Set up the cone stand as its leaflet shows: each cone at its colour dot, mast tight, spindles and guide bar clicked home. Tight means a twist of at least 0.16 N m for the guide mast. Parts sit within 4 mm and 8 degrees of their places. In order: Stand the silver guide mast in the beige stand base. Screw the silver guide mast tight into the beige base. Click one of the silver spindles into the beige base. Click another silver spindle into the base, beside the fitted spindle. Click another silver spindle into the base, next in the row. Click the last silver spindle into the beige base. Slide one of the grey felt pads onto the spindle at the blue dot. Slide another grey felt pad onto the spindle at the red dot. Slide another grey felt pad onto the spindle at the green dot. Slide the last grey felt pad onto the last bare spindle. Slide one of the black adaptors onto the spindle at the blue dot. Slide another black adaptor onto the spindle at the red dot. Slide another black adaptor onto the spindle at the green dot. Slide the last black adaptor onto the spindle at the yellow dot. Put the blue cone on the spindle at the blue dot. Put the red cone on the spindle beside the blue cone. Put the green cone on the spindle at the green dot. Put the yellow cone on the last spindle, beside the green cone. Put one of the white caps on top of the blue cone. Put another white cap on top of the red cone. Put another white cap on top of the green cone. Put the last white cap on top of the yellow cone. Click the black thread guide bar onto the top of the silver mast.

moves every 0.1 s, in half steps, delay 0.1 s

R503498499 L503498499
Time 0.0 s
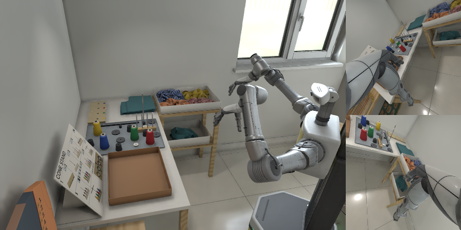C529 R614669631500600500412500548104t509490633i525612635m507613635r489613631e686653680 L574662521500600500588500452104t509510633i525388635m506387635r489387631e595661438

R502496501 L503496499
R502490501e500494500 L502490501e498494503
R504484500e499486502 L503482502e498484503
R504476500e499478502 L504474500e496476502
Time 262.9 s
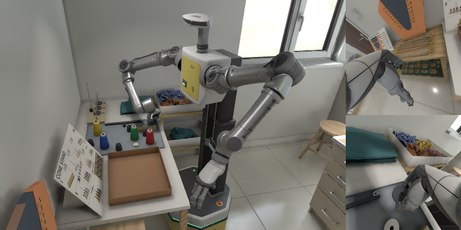C529 R463730645481597512553500585033t513515634i517581635m507547577r489544569e421638672 L535682425500600500566500575104t509510633i525388635m506387635r489387631e605568467

Rt500511499i500491499m500500497r500500497
Rt500508499i500494499m500500497r500500497
Rt500506500i500496500m500500497r500501497
Rt500505500i501497500m500500497
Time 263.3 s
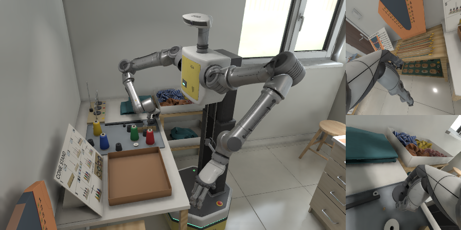C529 R463730645481597512553500585033t513515634i516582635m507547573r489544565e421638672 L535682425500600500566500575104t509510633i525388635m506387635r489387631e605568467

R501496503t500504500m500500499
R501478503t500504500m500500501r500501501
R493456503t500504500r500500502
R463450503500498500500t500504500m500500502
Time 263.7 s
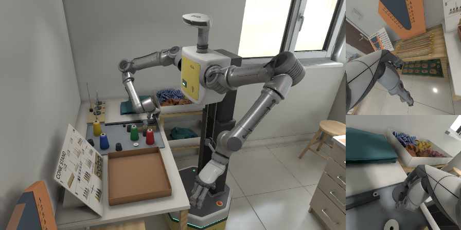C529 R463728646481597512553500585034t513515634i517583635m507547572r489545563e420637673 L535682425500600500566500575104t509510633i525388635m506387635r489387631e605568467

R430454503500496500500t500505500
R411456503500496500500
R406458503500496500500
R405460505500496500500
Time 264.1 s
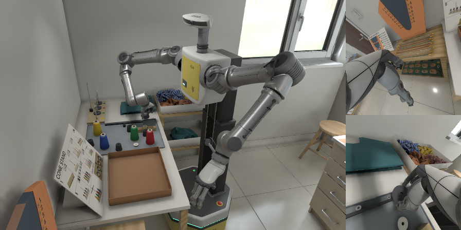C529 R453719646481598511552500586034t513515634i517583635m507547573r489545565e419624678 L535682425500600500566500575104t509510633i525388635m506387635r489387631e605568467

R405458505501494503500e498442511
R406458503501494503500
R406458503
R407458506500496500500
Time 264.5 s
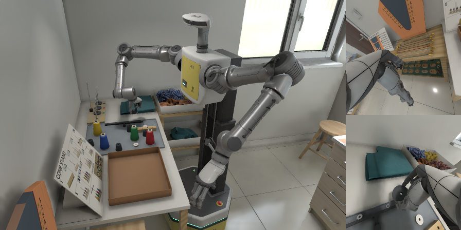C529 R431710646481598511549500587034t513515634i517583635m507547573r489545565e419611682 L535682425500600500566500575104t509510633i525388635m506387635r489387631e605568467

R405460505499494502500
R405460505501494503500
R406458503501494503500
R406458503
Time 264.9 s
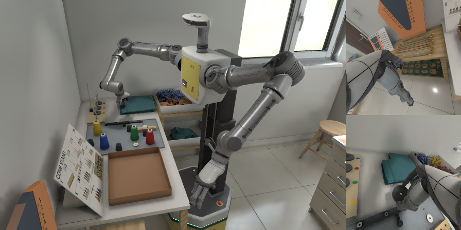C529 R407700647481598510545500589034t513515634i517583635m507547573r489545565e419604684 L535682425500600500566500575104t509510633i525388635m506387635r489387631e605568467

R405458505501496503500
R407458506501494503500
R406458503501494503500
R406460503501494503500
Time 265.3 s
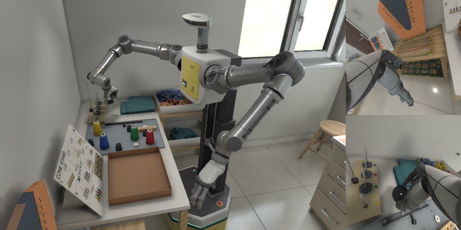C529 R386690647480598509542500591034t513515634i517583635m507547573r489545565e419599682 L535682425500600500566500575104t509510633i525388635m506387635r489387631e605568467

R409464502501494503500
R418488503
R431514502501496503500
R458534502
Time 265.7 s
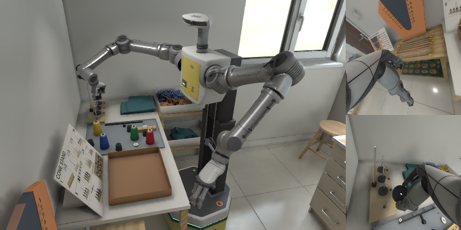C529 R366684647480598509540500592034t513515634i517583635m507547573r489545565e417598675 L535682425500600500566500575104t509510633i525388635m506387635r489387631e605568468

R486540503
R501526503
hold
hold
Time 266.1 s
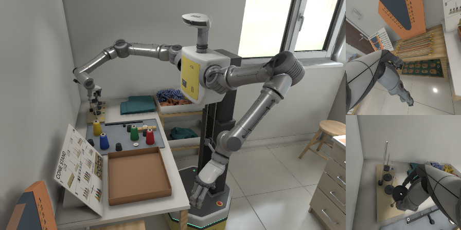C529 R360690647480598509538500592034t513516634i517583635m507547573r489545565e415603671 L534682425500600500566500575104t509510633i525388635m506387635r489387631e605568468

hold
hold
R502512504e498504492
R504522505e497508489
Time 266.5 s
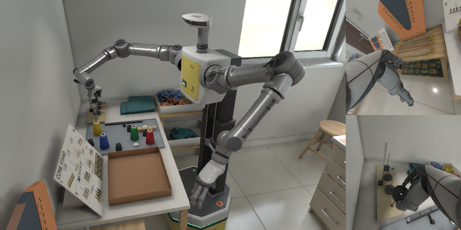C529 R360690647479597509538500592034t513516634i517583635m507547573r489545565e415603671 L535682425500600500566500575104t509510633i525388635m506387635r489387631e605568468

R505522503
R503520502
R501526503
R501534503499500502500
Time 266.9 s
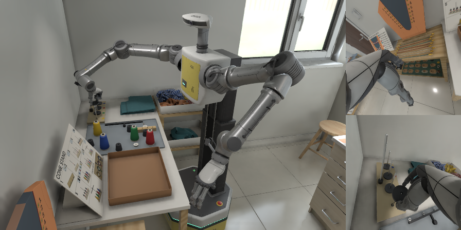C529 R361695648479597509538500592033t513516634i517583635m507547573r489545565e415605670 L535682425500600500566500575104t509510633i525388635m506387635r489387631e605568468

R502538501501500503500
R502542501501500506500
R503542502502498508500
R504542500504498509500
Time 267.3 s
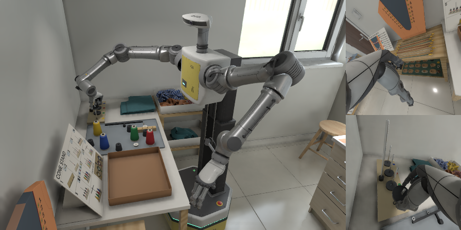C529 R361704648477597509538500592033t513516634i517583635m507547573r489545565e414611668 L535682425500600500566500575104t509510633i525388635m506387635r489387631e605568468

R504542500504500509500
R503544502503500511500
R503552502502500508500
R502558501502500504500
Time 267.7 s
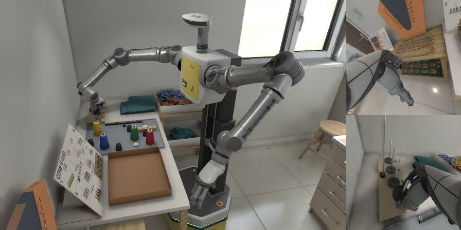C529 R361714648470595512538500593033t513516634i517583635m507547573r489545565e414616665 L535682425500600500566500575104t509510633i525388635m506387635r489387631e605568468

R502554501
R502540501499500502500
R503520502
hold
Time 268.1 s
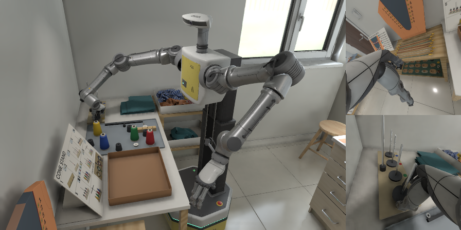C529 R361726648469594513538500592033t513516634i517583635m507547573r489545565e415625661 L534682425500600500566500575104t509510633i525388635m506387635r489387631e605568468

R502500501
R501500503
Rt500503500
R502498501t500501500i500499500
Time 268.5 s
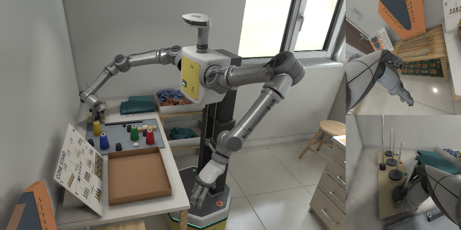C529 R361726648468594513538500592033t513516634i517583635m507547573r489545565e415626661 L535682425500600500566500575104t509510633i525388635m506387635r489387631e605568468

R504498500t500499500i500501500
hold
R507494500t500499500i500501500
R527482491t500499500i500501500
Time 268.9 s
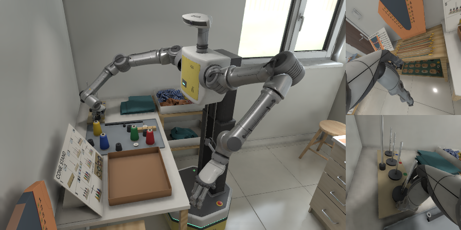C529 R361726647468594513538500593035t513515634i517584636m507547573r489545565e415625661 L535682425500600500566500575104t509510633i525388635m506387635r489387631e605568468

R552470481500498500500t500496500i500505500m500500502r500499502
R575468471500494500500i500506500m500500504r500499504
R590474462500492500500t500498500m500500505r500499505
R597480457501492498500m500500504
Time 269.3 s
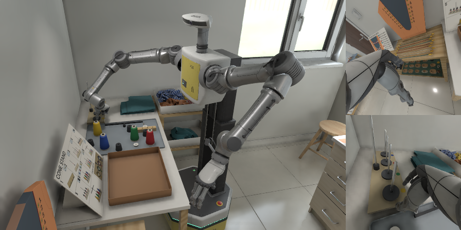C529 R372721643467594512536501593040t512512634i517588636m507547575r489544567e415619665 L535682425500600500566500575104t509510633i525388635m506387635r489387631e605568468

R597484457501490498500m500500503r500500502
R597484457501490498500r500500501
R599484458501490498500r500500501
R600484456499490497500
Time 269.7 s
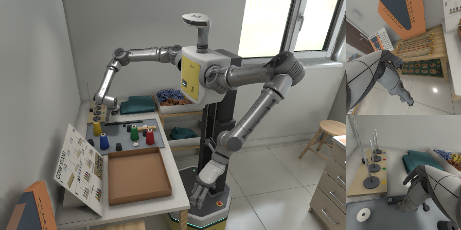C529 R393717633466594510528500596041t512511634i517590636m507547580r489543571e414616664 L535682425500600500566500575104t509510633i525388635m506387635r489387631e605568467

R599484455499490497500
R599484455501490498500
R597486457501490498500
R594486459500490500500e498514442
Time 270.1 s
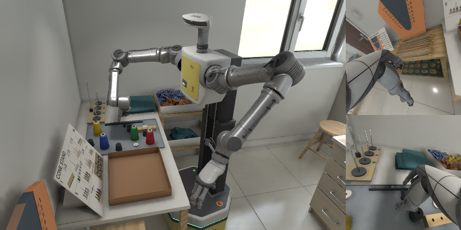C529 R414714623466594507520500598041t512511634i517590636m507547580r489543571e413617657 L535682425500600500566500575104t509510633i525388635m506387635r489387631e605568468

R584488463500492500500
R558504475501494498500
R530518486501496498500
R510516495
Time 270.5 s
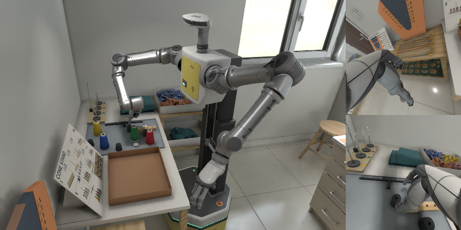C529 R432712615465594505513500599041t512511634i517590636m507547580r489543571e413621646 L535682425500600500566500575104t509510633i525388635m506387635r489387631e605568468

hold
hold
hold
hold
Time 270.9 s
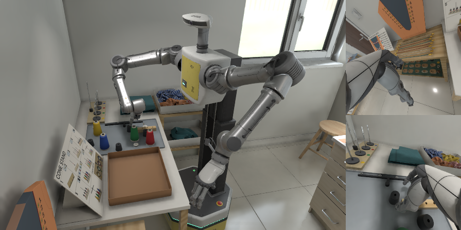C529 R433714614466594505513500599041t512511634i517590636m507547580r489543571e414623644 L535682425500600500566500575104t509510633i525388635m506387635r489387631e605568468

R496514502i499497500
R488530504t501504500i500495500
R485536505498500499500t501507500i500495500
R488534504t501507500i500495500
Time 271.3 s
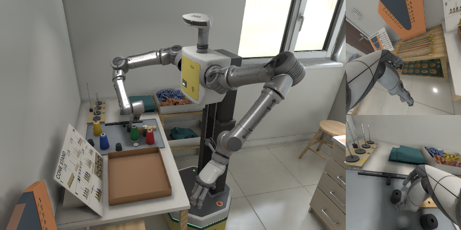C529 R431719614466594505513500599038t512513634i516586636m507547580r489543571e414625644 L535682425500600500566500575104t509510633i525388635m506387635r489387631e605568468

R489530503t499500500i500496500m500500499r500500499
R491526504t500496500i500499500m500500501r500500501
R496516502t500499500i500499500m500500501r500500501
Rt501503500m500500501r500500501
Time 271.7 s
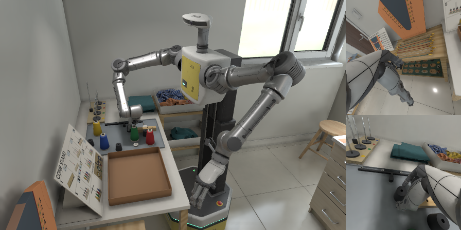C529 R429725614466594504513500599034t513515634i516583636m507547580r489543571e415629644 L535682425500600500566500575104t509510633i525388635m506387635r489387631e605568468

R501500503t500500499
Rt500504499i500495499m500500498r500500498
Rt500501500i500498500m500500499r500500499
Rt501505500i500495500
Rt501507500i500496500m500500501r500500501
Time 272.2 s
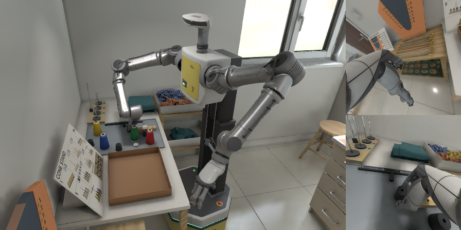C529 R429726614466594504513500599029t513518634i516580635m507547579r489543571e415629644 L535682425500600500566500575104t509510633i525388635m506387635r489387631e605568468

Rt502510500i500495500
Rt501505500i500495500
Rt501503500
Rt500499500i500498500
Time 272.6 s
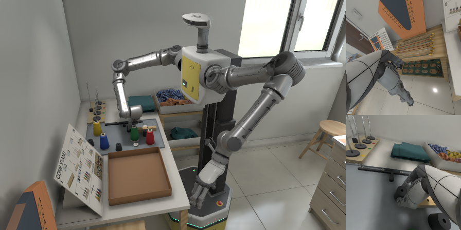C529 R429726614466594504513500599019t515526634i517575636m507547580r489543572e415629644 L535682425500600500566500575104t509510633i525388635m506387635r489387631e605568468

Rt500505499i500495499m500500499r500500498
Rt501510498i501491498m500500496r500500497
Rt501511498i501490498r500500497
Rt501511498i502489497m500500496r500500497
R501494503t500510498i501490497m500500497r500500497
R501474503t501508498i501491498m500500497r500500497
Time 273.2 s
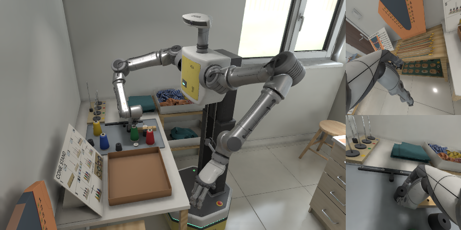C529 R429726614466594504513500599017t515527634i517574635m507547576r489543568e415629644 L535682425500600500566500575104t509510633i525388635m506387635r489387631e605568468

R496456510500498500500t500508499i500493499m500500497r500500497
R479456537t500507499m500500497r500501497
R460462567500496500500t500506499i500494499m500500497r500501497
R449468586500494500500t500506499m500501497
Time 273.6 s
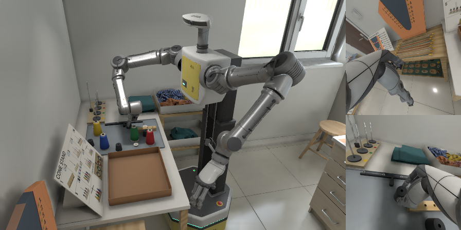C529 R427718617466594504512500599018t515527634i516574635m507547572r489544564e414623649 L535682425500600500566500575104t509510633i525388635m506387635r489387631e605568468

R446470591500494500500t500506499r500501499
R447470589502494501500t500506499i501494499m500501500
R447470589502494501500t500506499m500500501
R447470589500494500500t500506499
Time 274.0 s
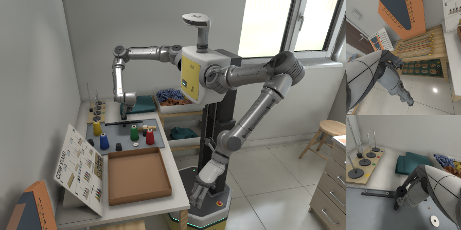C529 R415712636466594502507501600018t515526634i516574635m507548569r489545562e415611669 L535682425500600500566500575104t509510633i525388635m506387635r489387631e605568468

R447468589500494500500t500506499r500500501e528448576
R446470591502494501500t500506499m500500501e532448574
R443470587502494501500t500506499e535456569
R441470583500494500500t500506499
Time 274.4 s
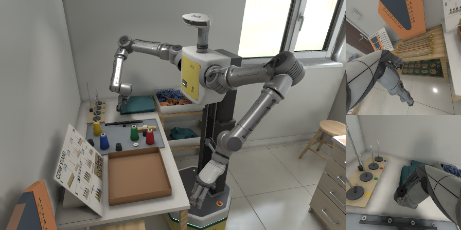C529 R402705656466594500502500600018t515526634i516574636m507548570r489545563e421599687 L535682425500600500566500575104t509510633i525388635m506387635r489387631e605568467

R438468581499494502500t500506499
R432468578501494503500t500506499
R427470575502494501500t500506499
R427470572500496500500t500506499
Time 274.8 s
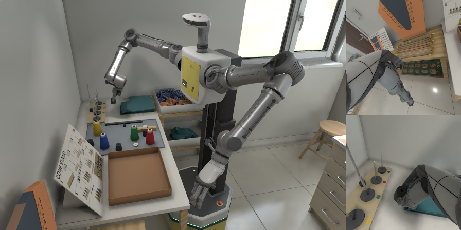C529 R388699673466594499497500600018t515527634i516574636m507548571r489545563e430591701 L535682425500600500566500575104t509510633i525388635m506387635r489387631e605568467

R425468571499494502500t500506499
R423468570501494503500t500505499e517486518
R423470570501494503500t500505499e509490508
R424470568499494502500t499506499
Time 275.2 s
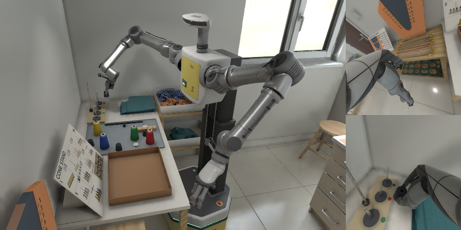C529 R373693687467594497493500600018t515527634i516574636m507548571r489545563e436588708 L534682425500600500566500575104t509510633i525388635m506387635r489387631e604568467

R426468569499494502500t499506499i501495499
R431470565501494503500t499506499
R436476557501494503500t499506499
R454492540t499505499
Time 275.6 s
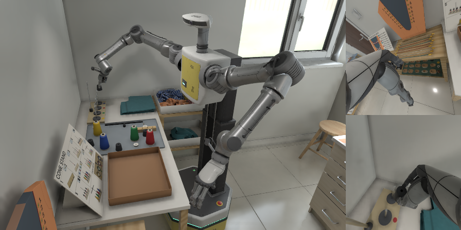C529 R354686704467594496488501599018t515527634i517574636m507548571r489545563e437588710 L534682425500600500566500575104t509510633i525388635m506387635r489387631e604568467

R474508524t499505499
R489510510t499505499
Rt499505499
R501498498t499505499
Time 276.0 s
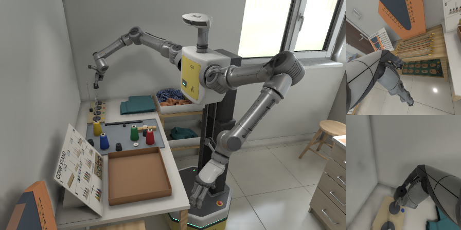C529 R347686711467594495487501599018t515527634i517574636m507548571r489545563e436590709 L534682425500600500566500575104t509510633i525388635m506387635r489387631e604568467

Rt499505499
Rt499505499
Rt499505499
Rt499505499
Rt499505499
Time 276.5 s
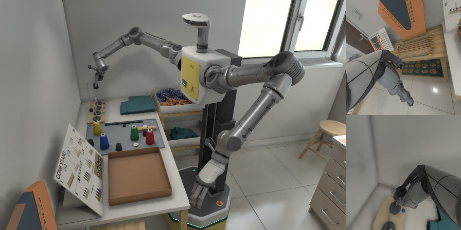C529 R347686710466594495487500599018t515527634i517574636m507548571r489545563e436590709 L534682425500600500566500575104t509510633i525388635m506387635r489387631e605568467

Rt499505499
Rt499505499
R503496499t499505499
Rt499505499
Rt499505499
Rt499505499
Rt499505499
Rt499505499
R504506500t499505499
R505522503t499505499
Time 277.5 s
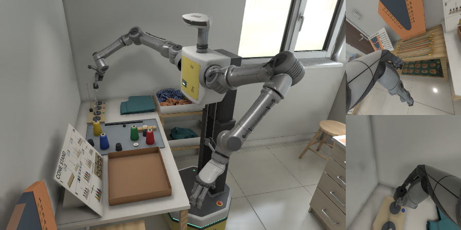C529 R347686710466594495487500599018t515527634i517574636m507548571r489545563e436590709 L534682425500600500566500575104t509510633i525388635m506387635r489387631e605568467

R505538503t499505499
R503550502t499505499
R502562501t499505499
R502576501500498500500t499506499
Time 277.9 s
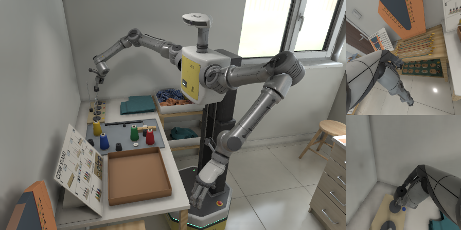C529 R348692711466594495487500599018t515527634i517574636m507548571r489545563e434594707 L535682425500600500566500575104t509510633i525388635m506387635r489387631e605568467

R504582500t499505499e471552470
R504580500t499505499e472554469
R502568501t499505499e479548470
R503554499t499505499e486542477
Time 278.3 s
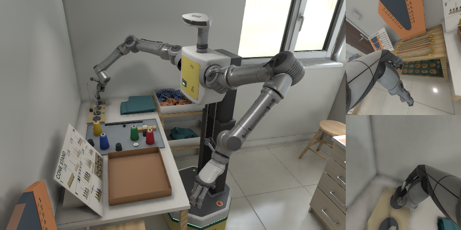C529 R348712711467594495486500599018t515527634i517574636m507548571r489545563e428604701 L534682425500600500566500575104t509510633i525388635m506387635r489387631e604568467

R503532499t499505499
R502512501t499505499
Rt499505499
Rt499505499
